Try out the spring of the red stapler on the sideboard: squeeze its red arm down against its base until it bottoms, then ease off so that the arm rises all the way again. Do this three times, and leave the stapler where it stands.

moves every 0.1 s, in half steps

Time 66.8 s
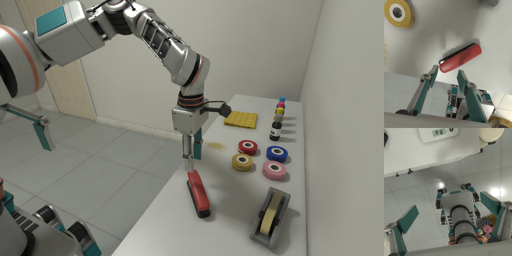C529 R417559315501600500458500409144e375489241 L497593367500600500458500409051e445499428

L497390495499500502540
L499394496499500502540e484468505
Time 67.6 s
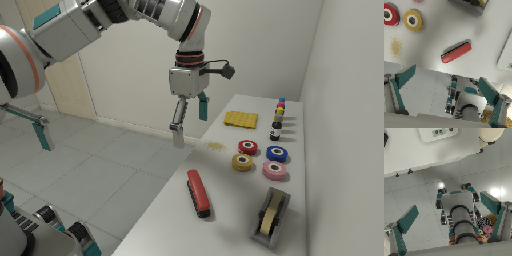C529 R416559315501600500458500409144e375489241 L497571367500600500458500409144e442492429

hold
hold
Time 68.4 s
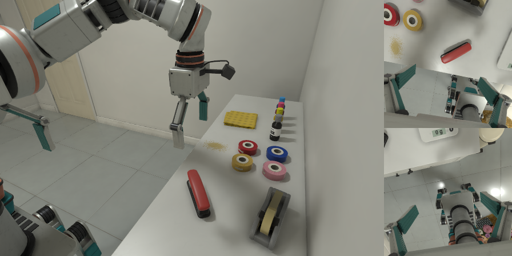C529 R417559315501600500458500409144e375489241 L497571366500600500458500409144e442492429

hold
hold
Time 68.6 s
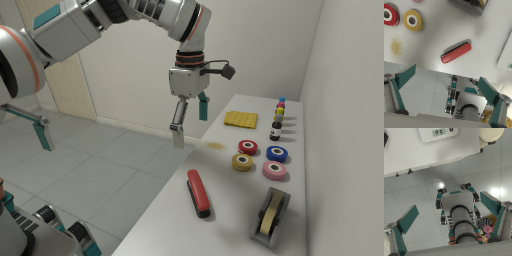C529 R417559315501600500458500409144e375489241 L497571366500600500458500409144e442492429

done
